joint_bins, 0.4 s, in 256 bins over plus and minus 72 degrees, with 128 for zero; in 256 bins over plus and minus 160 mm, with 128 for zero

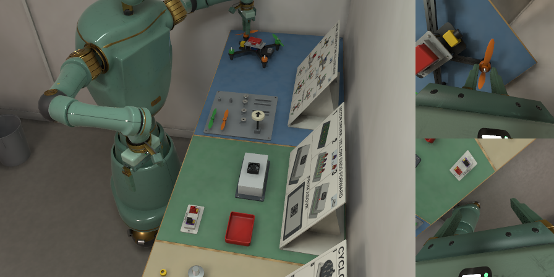R joints 121 57 -105 75 -120 119 157, 539 -435 1067, 0 0 -100, 0 -100 0, 110. L joints 134 129 -107 101 119 -132 -104, 177 656 922, 0 0 -100, -81 58 0, 26. Torso joints 295. Base. Camera 1234 -984 2006, -46 56 -68, 80 60 -4

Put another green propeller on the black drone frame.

128 128 128 128 128 128 128 255 120 125 138 129 139 122 134 61 127 128 128 128
